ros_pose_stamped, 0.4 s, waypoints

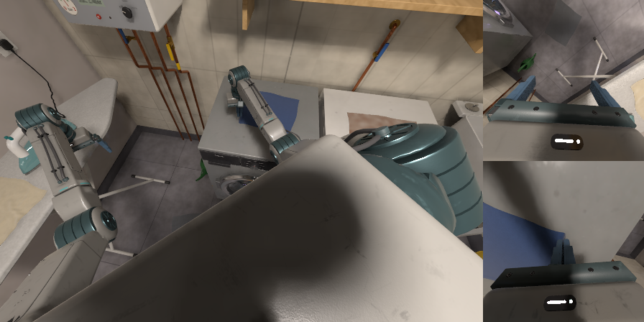R 652 -393 72, 0 -1 -100, 42 91 0, 1. L 724 240 148, 0 0 -100, 0 100 0, 110. Camera 110 -38 744, 40 -27 -87, -56 -83 0
right_pose: {position: {x: 0.6523, y: -0.3931, z: 0.0722}, orientation: {x: 0.215, y: 0.977, z: -0.003, w: 0.002}}
right_gripper: {position: 0.0014}
left_pose: {position: {x: 0.7242, y: 0.2398, z: 0.1477}, orientation: {x: 0.000, y: -1.000, z: -0.001, w: 0.001}}
left_gripper: {position: 0.1100}

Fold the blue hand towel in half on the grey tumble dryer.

right_pose: {position: {x: 0.5802, y: -0.4524, z: 0.1150}, orientation: {x: 0.389, y: 0.921, z: -0.002, w: -0.003}}
right_gripper: {position: 0.0030}
left_pose: {position: {x: 0.7246, y: 0.2397, z: 0.1473}, orientation: {x: 0.000, y: -1.000, z: -0.001, w: 0.000}}
